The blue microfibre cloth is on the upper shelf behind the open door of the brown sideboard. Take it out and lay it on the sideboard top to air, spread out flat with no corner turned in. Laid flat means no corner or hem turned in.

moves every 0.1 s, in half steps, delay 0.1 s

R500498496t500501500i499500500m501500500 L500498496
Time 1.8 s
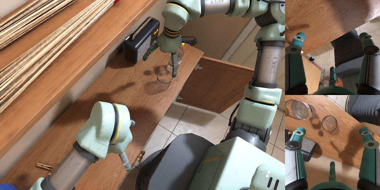C564 R527643361500600500445500417142t500418647i571541647m429541647e597575354 L484642274500600500555500583142t500582647i571459647m429459647e449596214

R512502490500498498500t500509500i492496500m508496500
R530510480498498496500t500512500i490494500m510494500
R561522463498494492500t500511500i491494500m509494500
R589534447496492488500t500508499i491495499m509495499
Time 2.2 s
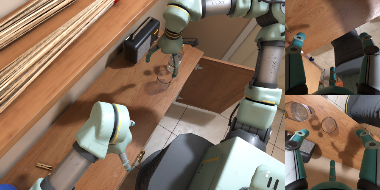C564 R530644359502600499446500416125t500429647i561535647m439535647e599575354 L483643274500600500555500583142t500582647i571459647m429459647e449596214

R609548439494490484500t500506500i491495500m509495500
R615556438494490484500t500505500i491495500m509495500e568536513
R613570448494490484500t500506500i490494500m510494500 L502498498
R605582463496492486500t500507500i490494500m510494500
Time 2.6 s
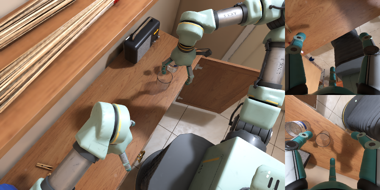C564 R546652351509600497450502414107t500436647i552530647m448530647e608578355 L484642274500600500555500583142t500582647i571459647m429459647e449596214

R596596481498494488500t500508500i490494500m510494500
R588608497500498490500t500508500i491494500m509494500
R580618507500498490500t500508500i496498500m504498500
R576624515500500490500t500508500i496498500m504498500
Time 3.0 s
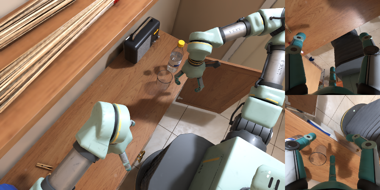C564 R561667348515599496452504412083t500445647i541523647m459523647e618588358 L484642274500600500555500583142t500582647i571459647m429459647e449596214

R572630519502500492500t500508500e538594527
R568632523t500499500i497498500m503498500e544598521
R564632525504500504500t500509499i485491497m515491497e554604511
R558632529504500510500t500504500i499500500m501500500e562594499
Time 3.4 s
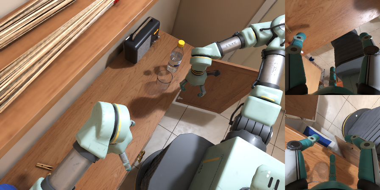C564 R573691352518598497452506412072t500452647i536521647m464521647e627606363 L484643274500600500555500583142t500582647i571459647m429459647e449596214

R550632529504500516500t500511499i491495498m509495498e556578493
R548636531504498518500t500500501i507504501m493504501e538554493
R542638529504498520500t500499500
R536640526504500520500
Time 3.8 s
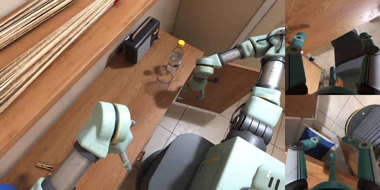C564 R580713358509600498452503412066t500458647i535520646m465520646e634616362 L484642274500600500555500583142t500582647i571459647m429459647e449596214

R520640522504500524500
R502638518504500530500t500499500
R482636512502500534500
R462634507501500538500
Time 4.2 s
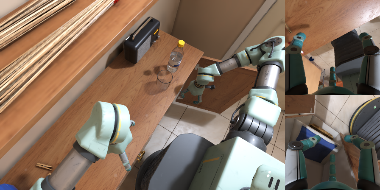C564 R582732361497600499452498412071t500456647i538522647m462522647e636625362 L484642274500600500555500583142t500582647i571459647m429459647e449596214

R450626501502500536500
R448612499502500534500
R454592497502500528500
R464570500500500522500
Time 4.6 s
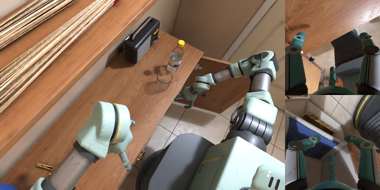C564 R573754362476597499454488412071t500456647i538522647m462522647e638648359 L484642274500600500556500583142t500582647i571459647m429459647e449596214

R476548498500500516500
hold
R494510498
hold
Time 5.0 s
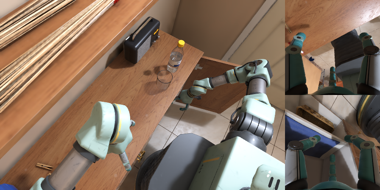C564 R570760362469595499455484412071t500456647i538522647m462522647e638655357 L484642274500600500555500583142t500582647i571459647m429459647e449596214

hold
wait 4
R502494496
hold
hold
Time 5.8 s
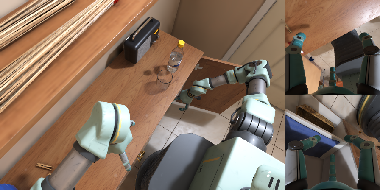C564 R569760362469595499455484412071t500456647i538522647m462522647e638655357 L484642274500600500555500583142t500582647i571459647m429459647e449596214

R500494498
hold
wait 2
R484506498500500504500
R466516500500500508500
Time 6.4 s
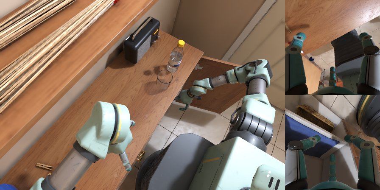C564 R569760362469595499455484412071t500456647i538522647m462522647e638655357 L484642274500600500555500583142t500582647i571459647m429459647e449596214

R438530501500500516500
R418542503500500520500
R402548505500500524500
R396552505502500524500
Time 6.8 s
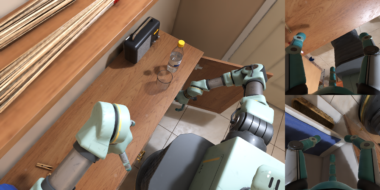C564 R560765363462592499456480412071t500456647i538522647m462522647e634667354 L484642274500600500555500583142t500582647i571459647m429459647e449596214

R400554507502500524500
R408554505500502522500
R418556505500502520500
R430556505500500518500
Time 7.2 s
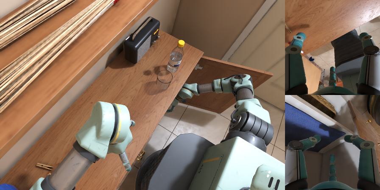C564 R544774364450587498459475413071t500456647i538522647m462522647e626681350 L484643274500600500555500583142t500582647i571459647m429459647e449596214

R442552505502500514500
R456546505502500512500e448544485
R472540502
R484532502
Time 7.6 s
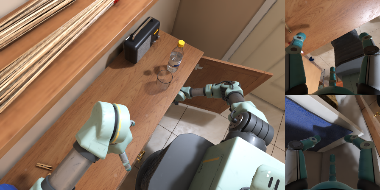C564 R534783365443582498461471412071t500456647i538522647m462522647e618689347 L484642274500600500555500583142t500582647i571459647m429459647e449596214

R494524500
R498516500
R500510498
hold
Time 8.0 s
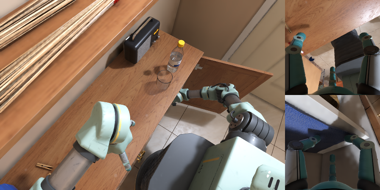C564 R533787365442582499461471412071t500456647i538522647m462522647e616691346 L484642274500600500555500583142t500582647i571459647m429459647e449596214

hold
hold
R500502498
R500506498
hold
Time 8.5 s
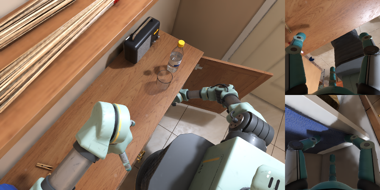C564 R533788365443582499461471412071t500456647i538522647m462522647e615692346 L484642274500600500555500583142t500582647i571459647m429459647e449596214

R500504498
hold
Ri502499500
hold
Rt500498501
Rt500503501i498496501m504498500
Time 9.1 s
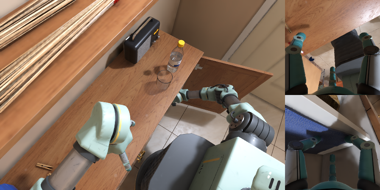C564 R533788365443582499461472412070t500457646i537523646m462522647e615692346 L484642274500600500555500583142t500582647i571459647m429459647e449596214

R500502496t500504501i497496501
R502502496t500505500m504497500
Rt500505500i497496500m504497500
R504502496t500505500i496496500m504497500
Rt500505500m505498500
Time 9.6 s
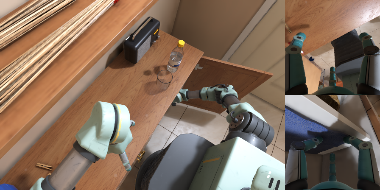C564 R533788366443582499461472412061t500462647i533521647m466519647e615692346 L484643274500600500555500583142t500582647i571459647m429459647e449596214

R506502496t500505500i497496500m505498500
Rt500505500i497496500m505498500
R506502496t500505500i497496500m504497500
Rt500505500i497496500m504497500
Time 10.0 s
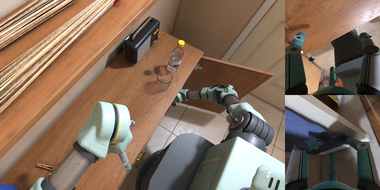C564 R533789365443582499461471412049t500469646i528518646m472517647e615693345 L484642274500600500555500583142t500582647i571459647m429459647e449596214

R506502498t500505500i497497500m504497500
Rt500504500i497497500m505497500
Rt500504500i497497500m505498500
R504500498t500504501i497497501m505498500
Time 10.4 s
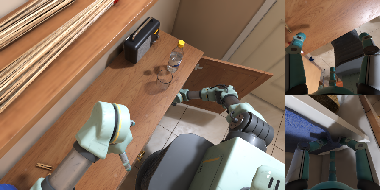C564 R534789365443582499461471412037t500475646i523515646m476513647e615693345 L484642274500600500556500583142t500582647i571459647m429459647e449596214

R506500498t500504501m505497500
R506502498t500505500i497497500m504497500
R506502498t500506500i496496500m504497500
Rt500506500m505497500
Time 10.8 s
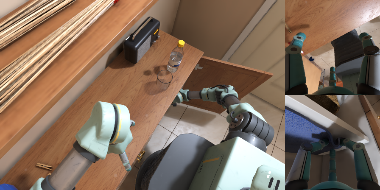C564 R535789365442582499461471412027t500480647i519513647m482511647e616693345 L484642274500600500555500583142t500582647i571459647m429459647e449596214

R504502498t500505500i497497500m505497500
R504500498t500505500i497497500m505497500
R504500498t500505500i497497501m505497500
R506500498t500505500i498497501m505497500
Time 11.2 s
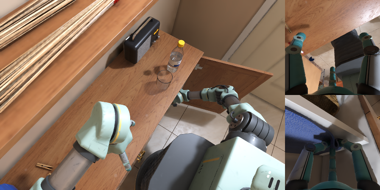C564 R535790365443582499461471412014t500487647i514510646m487508647e616693345 L484642274500600500555500583142t500582647i571459647m429459647e449596214

Rt500505500i497496500m506497499
R506502500t500506500i496496500m507497499
Rt500506500i496495500m508496499
R506502498t500505499i496495499
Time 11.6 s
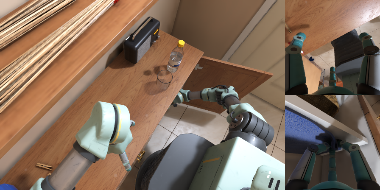C564 R536790365442582499461471412007t500492648i511510647m490506648e616693345 L484642274500600500555500583142t500582647i571459647m429459647e449596214

Ri499496499m505497498
R504504498t500517491i482486488m521488486
Rt500529480i469478473m534480469
Rt500536471i461473459m542475454
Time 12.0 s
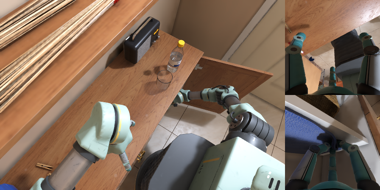C564 R536790366442582499461471412004t500493648i510510647m492506649e616693344 L484642274500600500555500583142t500582647i571459647m429459647e449596214

Rm541475455
Rt500534473i462474461m540476457
Rm538481460
R502496496 Lt500496500i496502500m504502500
R508484496 Lt500488500i489506500m511506500
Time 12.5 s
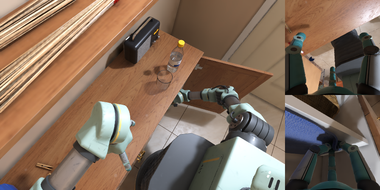C564 R536791366442582499461471412000t500495647i508511646m494501646e616693344 L484642274500600500556500583142t500582647i571459647m429459647e449596214

R516466494 Lt500488500i490506500m510506500
R532442492500500496500 Lt500490500i491506500m509506500
R550420489500500490500 Lt500493500i491506500m509506500
R572406483500500482500 Lt500495500i490506500m510506500
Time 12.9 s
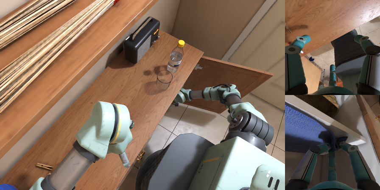C564 R539786365443582499461472412000t500495647i508511646m493501646e622687348 L484643274500600500555500583121t500568647i559466647m441466647e449596214

R590402477500500474500 Lt500495500i490505500m510505500
R598398473500500470500 L502502492502498498500t500494500i490505500m510505500
R602396473500500466500 L504508486502494494500t500493500i490505500m510505500
R598392477502500464500 L508514478502490488500t500492500i490506500m510506500
